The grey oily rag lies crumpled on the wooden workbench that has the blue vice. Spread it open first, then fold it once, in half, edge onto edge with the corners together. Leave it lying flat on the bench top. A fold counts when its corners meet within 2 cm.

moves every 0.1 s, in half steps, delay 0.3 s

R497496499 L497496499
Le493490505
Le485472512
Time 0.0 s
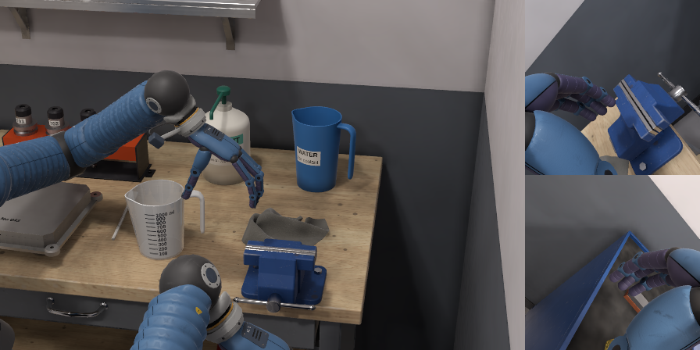C529 R497734498500600500598500483116t515473639i523611642m506611642r489611637e439702384 L475718626500600500401500517116t515527639i523389642m506389642r489389637e379732702

Le480462516
R497498497 Le480460516
Le482462515
Le483464513
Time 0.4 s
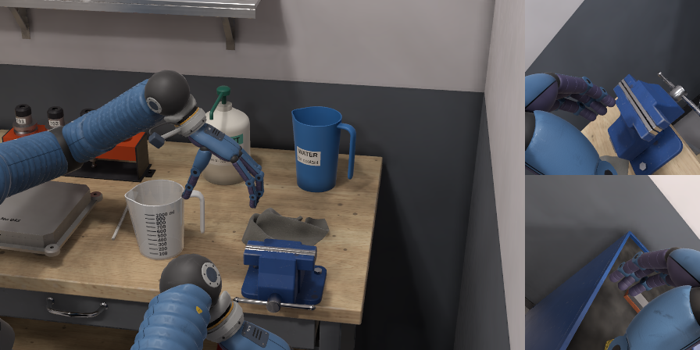C529 R497733498500600500599500483116t515473639i523611642m506611642r489611637e439702385 L475718626500600500401500517116t515527639i523389642m506389642r489389637e377729703

Le483466513
Le486466509
Le486470509
Le486470509
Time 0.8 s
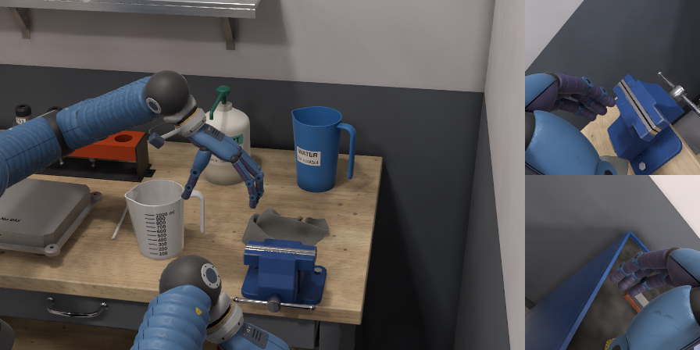C529 R497734498500600500598500483116t515473639i523611642m506611642r489611637e439702384 L475718626500600500401500517116t515527639i523389642m506389642r489389637e373721706

Le489472506
Le489474506
Le489474506
Le491478505
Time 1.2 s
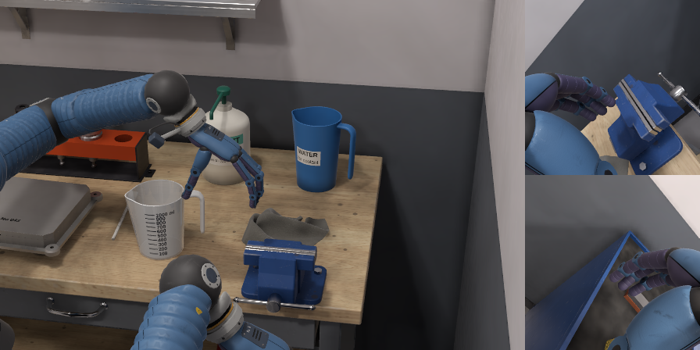C529 R497734498500600500598500483116t515473639i523611642m506611642r489611637e439702384 L475718626500600500401500517116t515527639i523389642m506389642r489389637e370714709

Le491478505
Le494478502
Le494476502
Le493476503
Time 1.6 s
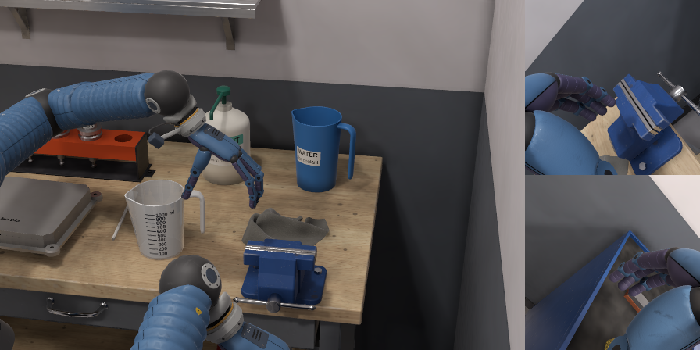C529 R497734498500600500598500483116t515473639i523611642m506611642r489611637e439702384 L475718626500600500401500517116t515527639i523389642m506389642r489388637e368709710

hold
Le496480501
hold
Le496482501
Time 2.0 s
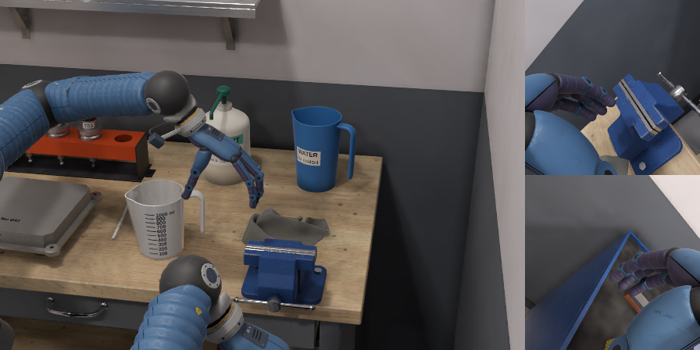C529 R497734498500600500598500483116t515473639i523611642m506611642r489611637e439702384 L475718626500600500401500517116t515527639i523389642m506389642r489388637e367704711

Le493476503
hold
Le494484502
hold
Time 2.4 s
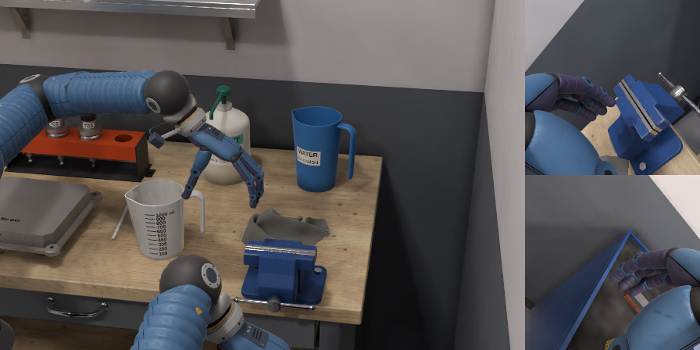C529 R497734498500600500598500483116t515473639i523611642m506611642r489611637e439702384 L475718626500600500401500517116t515527639i523389642m506389642r489388637e366701711

hold
hold
L483488511504486500500t500498501i500503500m500502500r500502500
L467480525509474501500t500495502i500506500m500506500r500506500
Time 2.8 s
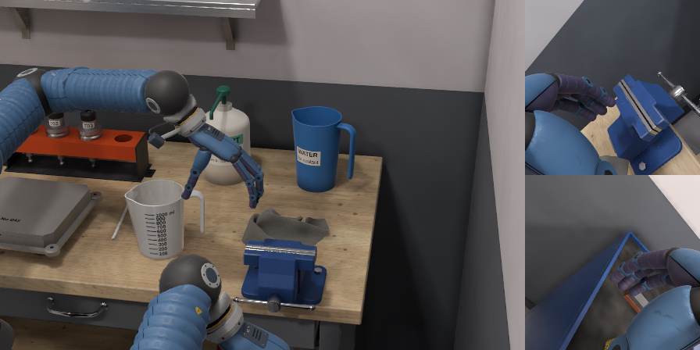C529 R497734498500600500598500483116t515473639i523611642m506611642r489611637e439702384 L475718626500600500401500517116t515527639i523389642m506389642r489388637e365697711

L461476532509470501500t500492502i500509500m500509500r500509500e489524498
L461476532509468501500t500490502i500510500m500510500r500510500e493530498
L463476531509468501500t500490502i500510500m500510500r500510500e500526496
L462478529510470503500t500493502i500510500m500511500r500510500e499520498
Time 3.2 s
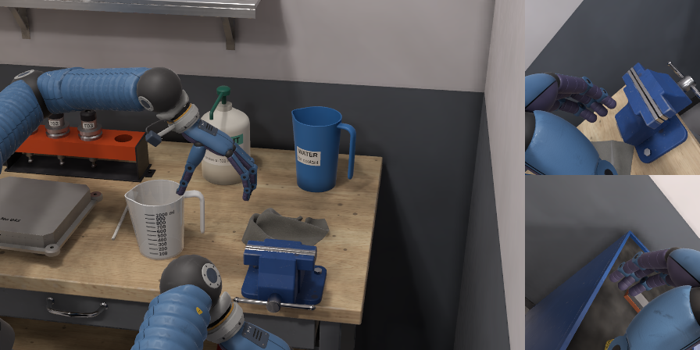C529 R497734498500600500599500483116t515473639i523611642m506611642r489611637e439702384 L471716630499600503400499505115t515523640i523394642m506393642r489393637e363698711

L463478531510470503500t500491500i500510500m500511500r500511500e497512499
L463478531511468502500i500510500m500511500r500511500
L462476529511468502500t500495499i500510500m500510500r500511500
L462476529510468503500t500495500i500511500m500510500r500510500
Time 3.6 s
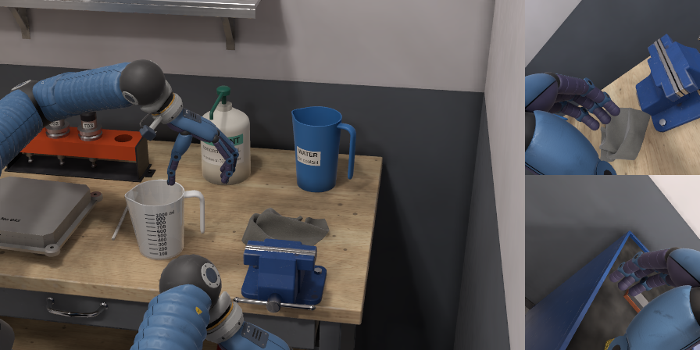C529 R497734498500600500598500483116t515473639i523611642m506611642r489611637e439702384 L463712638497600509402498482089t515512643i523407642m506407642r490406637e362704711

L463478531510468503500t500492498i500511500m500510500r500510500
L464480530510472503500t500491499i500511500m500511500r500510500
L477486519507482502500t500493501i500510500m500511500r500511500
Lt500493501i500510500m500511500r500511500
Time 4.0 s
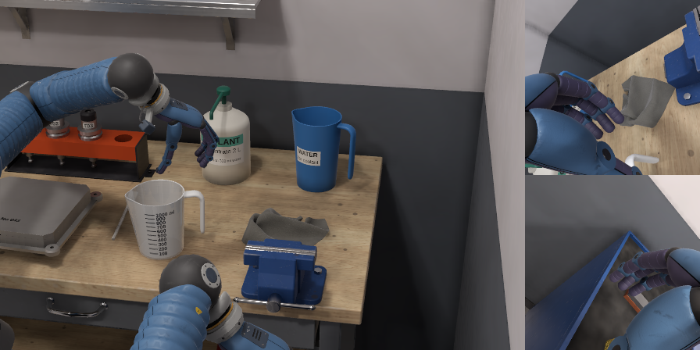C529 R497734498500600500598500483116t515473639i523611642m506611642r489611637e439702384 L455707645493599514409499459069t515505643i523421642m506421642r490421637e361705711

L497494497t500492501i500505500m500505500r500505500
Lt500490501i500505500m500505500r500505500
L497496497t500489501i500504500
Lt500488500i500503500
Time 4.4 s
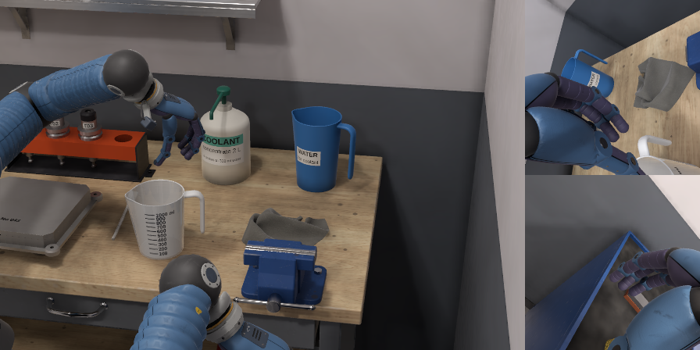C529 R497734498500600500598500483116t515473639i523611642m506611642r489611637e439702384 L451706649490598517414501449045t515495644i523435642m506435642r490435637e361705711

L495496498t500496500i500503499m500502499
L495494498i500501500m500501500
Lt499499500i500499500
Lt500491500i499503499m500501499
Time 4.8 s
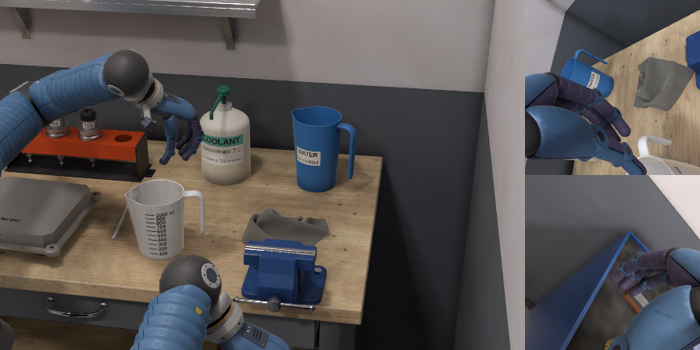C529 R497734498500600500598500483116t515473639i523611642m506611642r489611637e439702384 L451705649490598517414500449027t515481644i523439642m506439642r490438637e361705711

L497496497t501478500i499510497m500505498
Lt500499500i500499500m500499500
L510504505500504500500t500507500
L543524522497512499500
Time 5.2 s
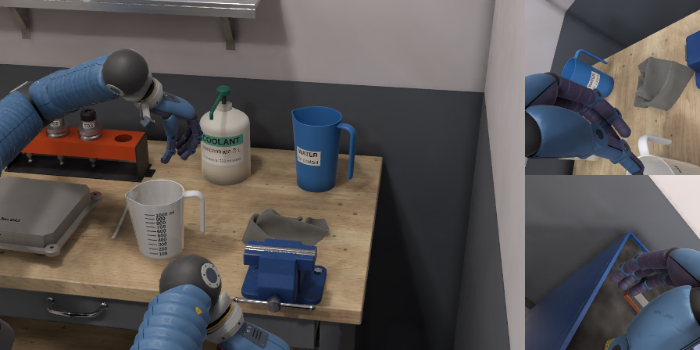C529 R497734498500600500598500483116t515473639i523611642m506611642r489611637e439702384 L451705648490598517414500449020t515475645i522442641m506440641r490438637e361705711

L570542538496520500500t500504500
L580550547495522498500
L582552548497522497500e487522499
L581552546497522497500e495518498
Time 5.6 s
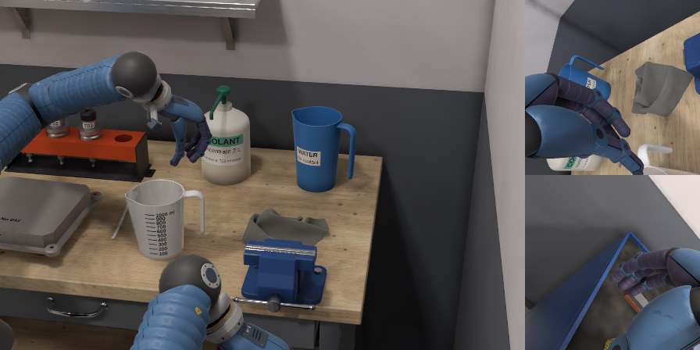C529 R497734498500600500598500483116t515473639i523611642m506611642r489611637e439702384 L457709652491598517411500454023t515477645i523439642m506439642r490438637e360706711

L581550544496522495500
L581548544496522495500e507512497
L576556544497522497500e512514498
L570564540495522498500
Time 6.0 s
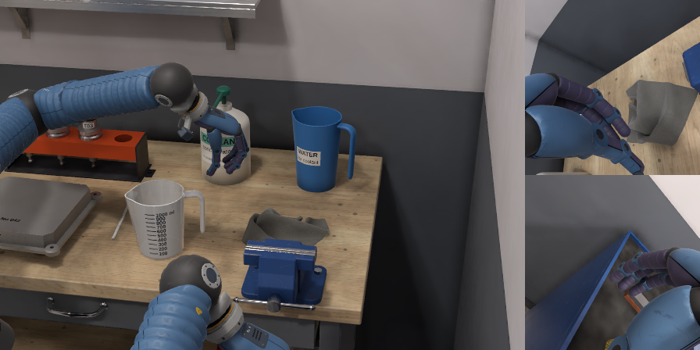C529 R497734498500600500598500483116t515473639i523611642m506611642r489611637e439702384 L475721662494599515405499469024t515478645i523439642m506439642r490438637e358709710

L561572532496522500500
L548586525496520501500
L540594521498520501500
L537598518497520503500e511486502
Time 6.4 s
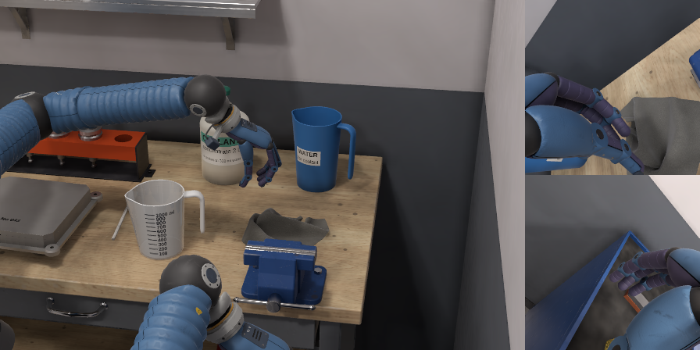C529 R497734498500600500598500483116t515473639i523611642m506611642r489611637e439702384 L492734671497599512401498485024t515478645i523439642m506439642r490438637e360711710

L529582515497516503500e518478502
L514544508
hold
hold
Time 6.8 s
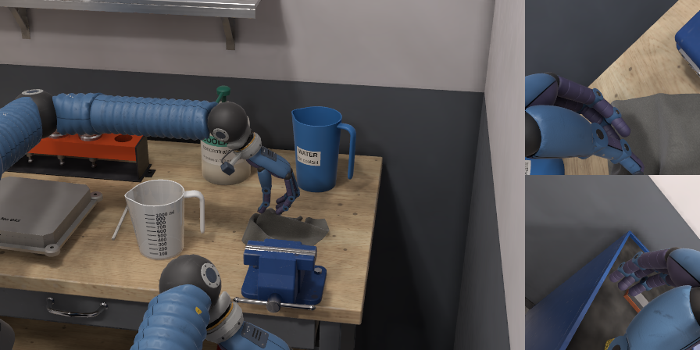C529 R497734498500600500598500483116t515473639i523611642m506611642r489611637e439702384 L501755675495599510400495500024t515478645i523439642m506439642r490438637e363709710

hold
hold
L499496498
L501496497
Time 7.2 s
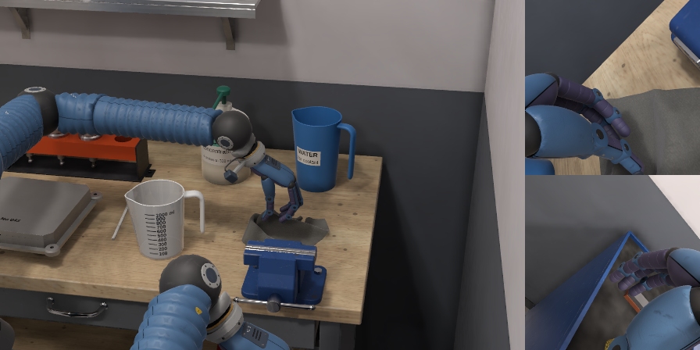C529 R497734498500600500599500483116t515473639i523611642m506611642r489611637e439702384 L502759676495599510400495501024t515478645i523439642m506439642r490438637e364708710

L501494497
hold
hold
hold
L497514499
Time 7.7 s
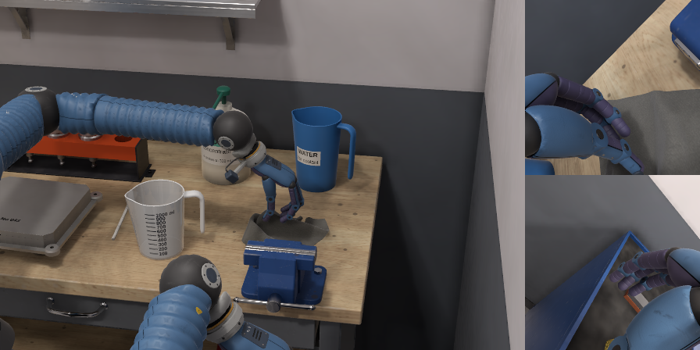C529 R497734498500600500598500483116t515473639i523611642m506611642r489611637e439702384 L502758676495599510400495501024t515478645i523439642m506439642r490438637e364707710

L496534500500502500500
L496544500e501516497
L497540499501500497500e503518497
L497522499501500497500
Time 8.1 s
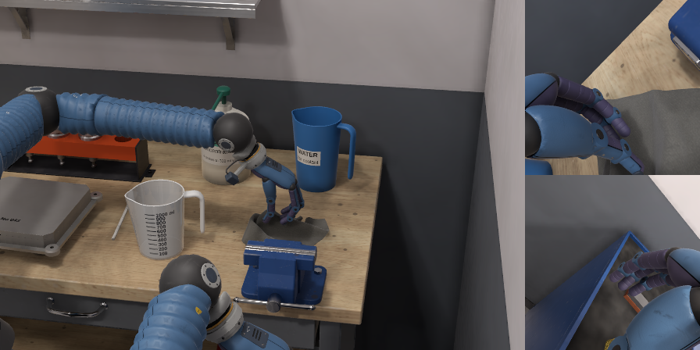C529 R497734498500600500598500483116t515473639i523611642m506611642r489611637e439702384 L502761676495599510400495502024t515478645i523439642m506439642r490438637e364708710

Lt500497500i500501500r500503500
Lt500492500i500503499m500502499r500505500
Lt500488500i499506498m500503499
Lt500492500i500504499r500504500
